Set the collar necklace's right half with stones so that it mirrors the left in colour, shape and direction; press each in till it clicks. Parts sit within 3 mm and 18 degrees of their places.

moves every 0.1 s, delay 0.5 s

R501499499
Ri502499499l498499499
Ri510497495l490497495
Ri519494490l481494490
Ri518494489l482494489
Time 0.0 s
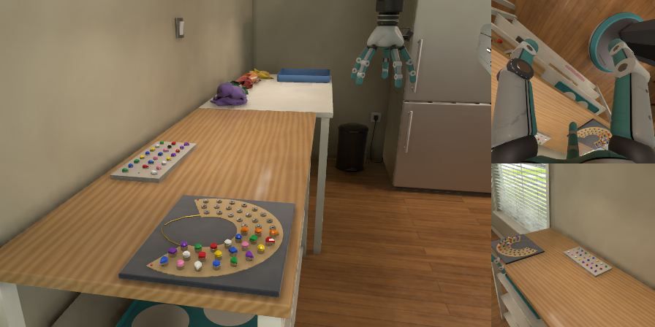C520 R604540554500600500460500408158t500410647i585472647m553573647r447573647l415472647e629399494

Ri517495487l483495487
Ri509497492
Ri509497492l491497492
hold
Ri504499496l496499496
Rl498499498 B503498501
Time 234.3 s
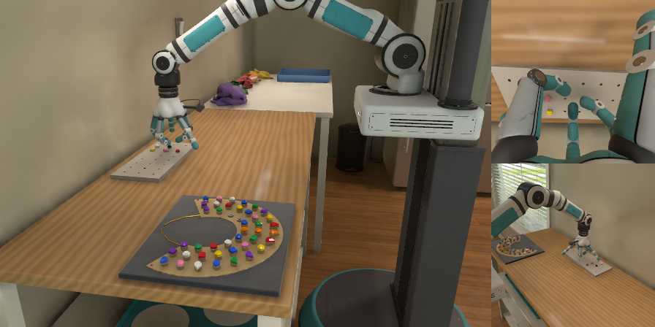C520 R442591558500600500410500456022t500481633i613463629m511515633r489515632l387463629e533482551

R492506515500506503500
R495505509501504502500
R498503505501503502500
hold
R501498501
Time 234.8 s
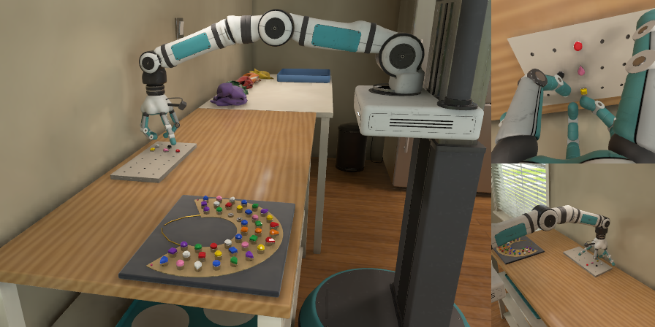C520 R429593579501600500403501477022t500481633i613463629m511515633r489515632l387463629e526506560

hold
hold
hold
R502499500
hold
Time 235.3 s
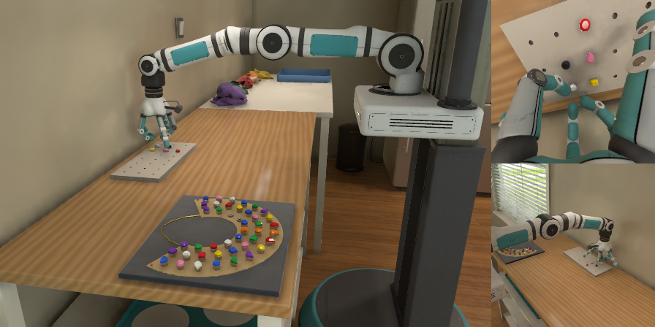C520 R425595584498600500401498484022t500481633i613463629m511515633r489515632l387463629e525514562

R503499500
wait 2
R502500500
R502507500
R502514500
R502516501
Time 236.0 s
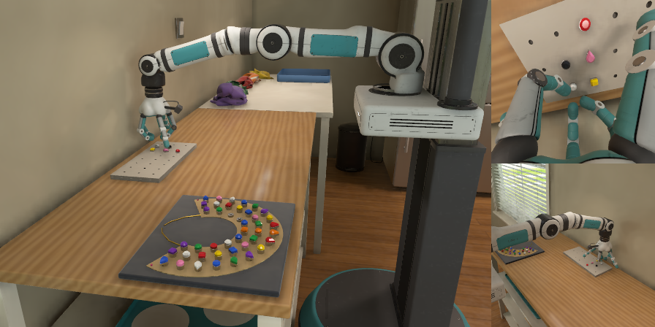C520 R425596584497600501401498484022t500481633i613463629m511515633r489515632l387463629e525513562

R502513501
R502508500
hold
hold
Rt500502500m499498500r501499500
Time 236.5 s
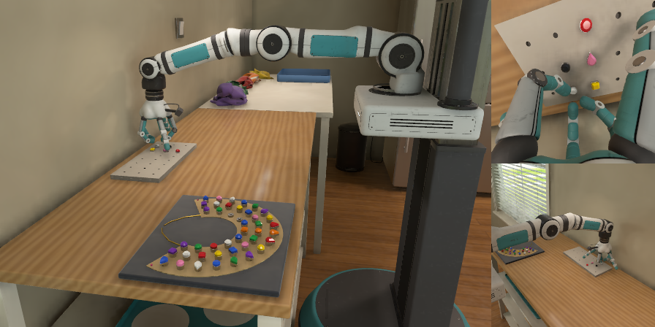C520 R426600584498600501401498484022t500481633i613463629m511515633r489515632l387463629e525517562

Rt500505500m497496500r503496500
Rt500505500
Rt500505500m497496500r503496500
Rt500502499m499498499r501499499
Rt500506495i496501503m497495496r504495496l503501503
Rt500511491i494502505m494491492r506491492l506502505
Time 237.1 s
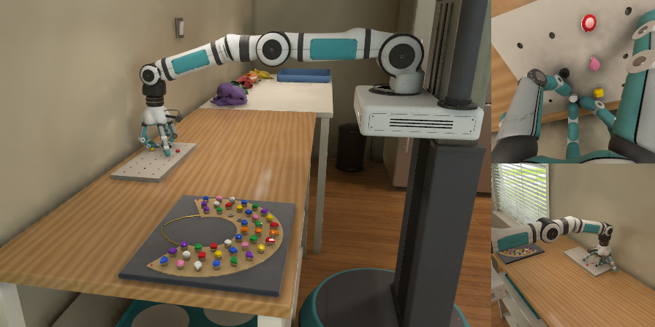C520 R426603584498600501401498484021t500481633i613463629m511515633r489515632l387463629e525518562

R502497501t500512490i494502505m493491491r507491491l506502505
R502495501t500512491i494502505m493491492r506491492l506502505
R502492500t500511491i494502505l506502505
R502489500i494502504r506491493l506502505
R502484500t500511492i494502504m493492493l506502504
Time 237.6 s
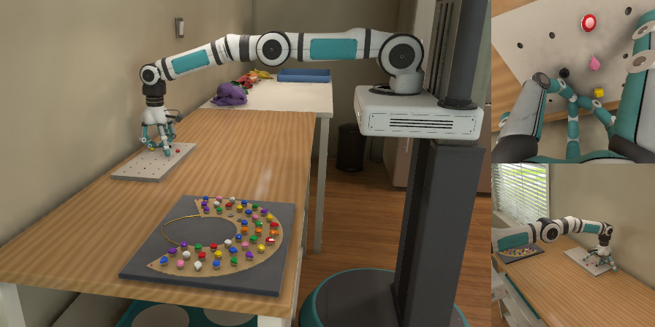C520 R425603584497600501401498484011t500487632i612463630m508511632r492511632l388463630e525518562

R502483500i494502504l505502503
R502487500t500510492i494502504m494492493l504501502
Ri493502504r505492493l505502503
Rt500509493i493502504m494493494r505492494l506502503
Ri494502503r505493494
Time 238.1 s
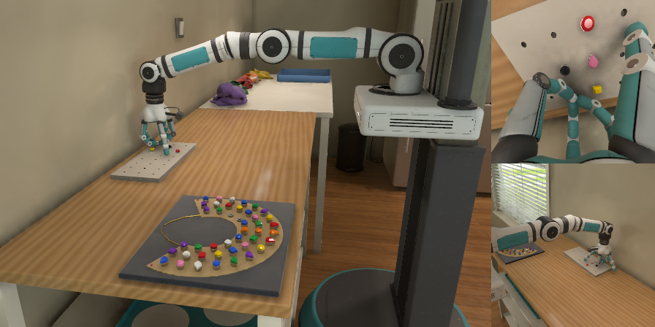C520 R425599584497600501401497484009t500488632i601467638m508510632r493511632l398467638e525515562

R502498500t500508493m495494494r504493494l504501502
R505495495499497499500t500508494l504501502
R508492489499493497500r504493495
R512492481500489498500m495494495
R516494474500487499500
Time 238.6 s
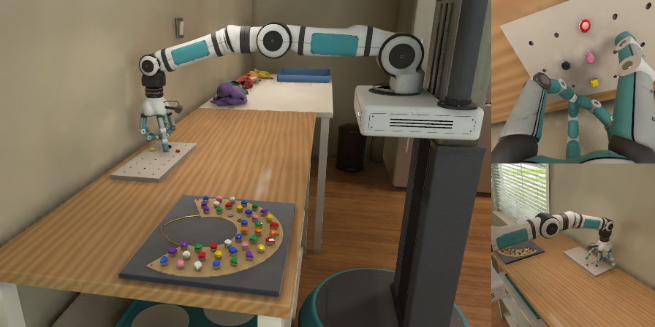C520 R426596584497600501401498484009t500488632i592470644m507510632r492511632l407470643e525513562

R519493467500485500500
R524494458500484500500
R529494450500483500500t500507494r504494495
R531494446500482500500
R532495444500481500500
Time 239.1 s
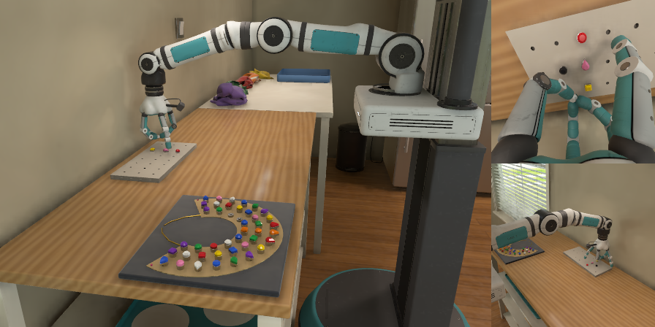C520 R428594579500600500403500474009t500488632i589471645m507510632r492511632l411471645e526506560

R532496444499481499500
R533496444499481499500
R533497444499481499500
R532497443500480500500
R532498443500480500500
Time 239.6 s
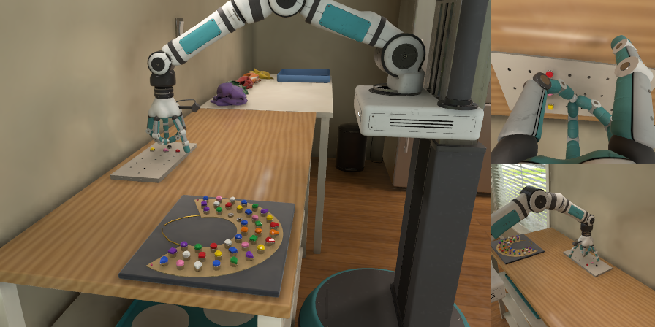C520 R441591555500600500416500446009t500488632i589471645m507510632r492511632l411471645e532482549

R532498443499481500500
R532499444499481499500
R532500444500481499500
R532501444500481500500
R532501443499481500500
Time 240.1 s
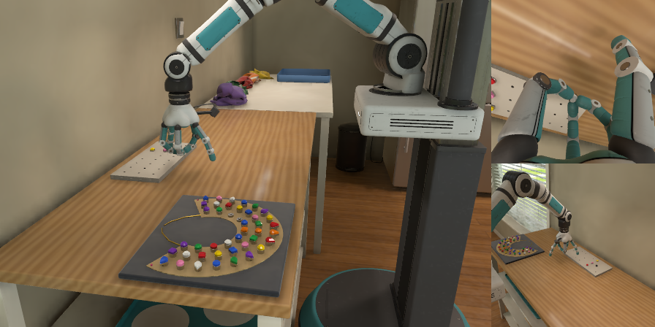C520 R458590524500600500441500420009t500488632i589471645m507510632r492511632l411471645e541468535

R533501444499481499500
R532502444499481500500
R532503444499481500500
R532503445500481500500
R528504452500481500500
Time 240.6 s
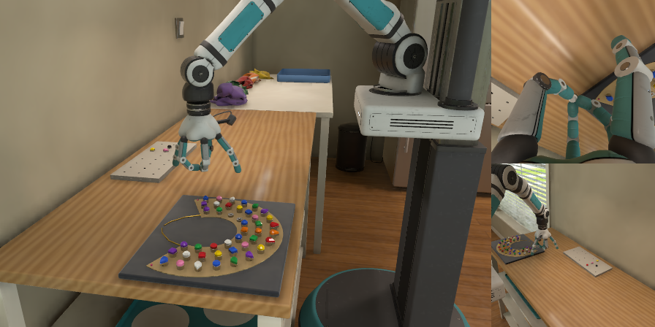C520 R475590493500600501473501404009t500488632i589471645m507510632r492511632l411471645e549463520

R522505461499482499500
R514505475499487499500
R508504487499492500500
R505503494499495500500
R503501498
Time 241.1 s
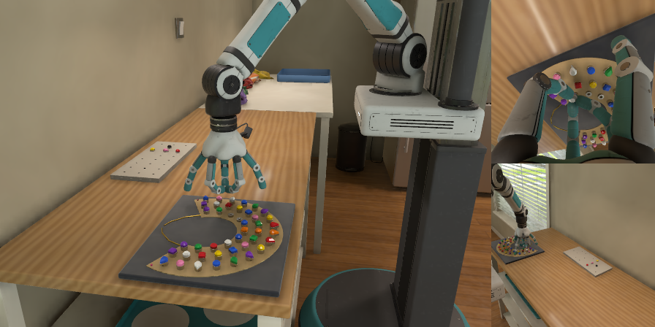C520 R492592462500600501509501400009t500488632i589471645m507510632r492511632l411471645e556463506

hold
R501499500
hold
hold
hold
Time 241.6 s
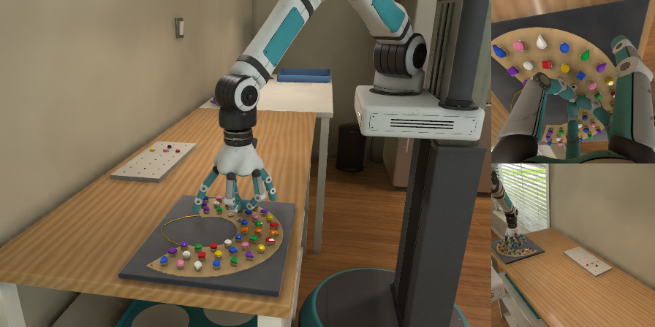C520 R499595449501600500531500405009t500488632i589471645m507510632r492511632l411471645e558466499

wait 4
R501498502
R500498502
hold
hold
R501500501
R501506501t500506496m496497497r504496496
R501512500t500504497m497498498r503497497
R501512500t500503497
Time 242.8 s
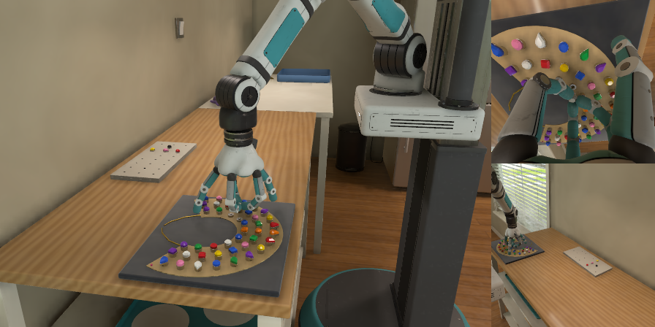C520 R499595449501600500531500405009t500488632i589471645m507510632r492511632l411471645e558466499

R501508501t500503498m498499499r502498498
R501504501t500502498i501500500l499500499
R502503501i503499499r502499499l497499498
R501504501i504499498m498499499l495499497
R501505501t500502499i505499497l494498497
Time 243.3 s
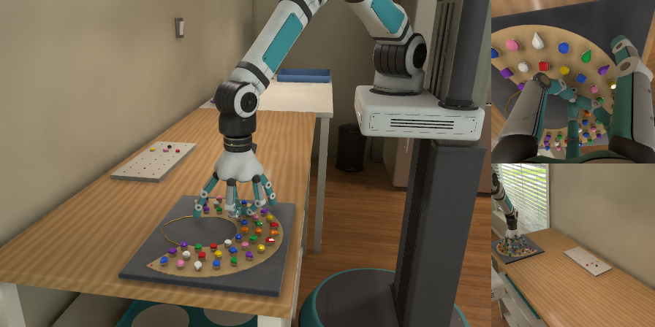C520 R499599448501600500531500405010t500488632i589471645m507511632r492511632l411471645e557468498

R501505501i505499497l494498497
R501506501i506498497l493498497
Rt500501499i506498497l493498496
Rl492498496
R500502501i503499498m499499499
